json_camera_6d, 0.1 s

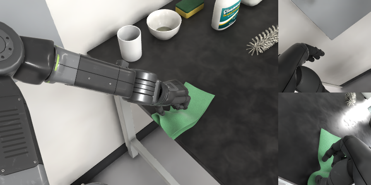R 87 42 820, 6 60 80, 79 -51 32, 20, tips 14 21 124, 16 69 125, 6 43 69, -10 41 61, -22 40 56. L -462 169 539, 7 59 80, 64 59 -49, 96, tips 15 12 123, 21 -106 124, 4 -106 125, -13 -107 122, -28 -104 102. Camera 1605, -7 -59 -80
{"right": {"position": [0.087, 0.042, 0.820], "rotation": [-0.603, -0.615, 0.508, 0.795, -0.515, 0.321], "gripper": 0.020, "thumb": [0.014, 0.021, 0.124], "index": [0.016, 0.069, 0.125], "middle": [0.006, 0.043, 0.069], "ring": [-0.010, 0.041, 0.061], "little": [-0.022, 0.040, 0.056]}, "left": {"position": [-0.462, 0.169, 0.539], "rotation": [0.767, -0.547, 0.336, 0.638, 0.591, -0.494], "gripper": 0.096, "thumb": [0.015, 0.012, 0.123], "index": [0.021, -0.106, 0.124], "middle": [0.004, -0.106, 0.125], "ring": [-0.013, -0.107, 0.122], "little": [-0.028, -0.104, 0.102]}}

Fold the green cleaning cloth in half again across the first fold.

{"right": {"position": [0.089, 0.037, 0.826], "rotation": [-0.495, -0.677, 0.545, 0.867, -0.430, 0.253], "gripper": 0.020, "thumb": [0.015, 0.021, 0.124], "index": [0.015, 0.069, 0.126], "middle": [0.006, 0.043, 0.071], "ring": [-0.010, 0.041, 0.063], "little": [-0.021, 0.039, 0.058]}, "left": {"position": [-0.463, 0.169, 0.540], "rotation": [0.766, -0.548, 0.335, 0.638, 0.591, -0.493], "gripper": 0.096, "thumb": [0.015, 0.012, 0.123], "index": [0.021, -0.106, 0.124], "middle": [0.004, -0.106, 0.125], "ring": [-0.013, -0.107, 0.122], "little": [-0.028, -0.104, 0.102]}}
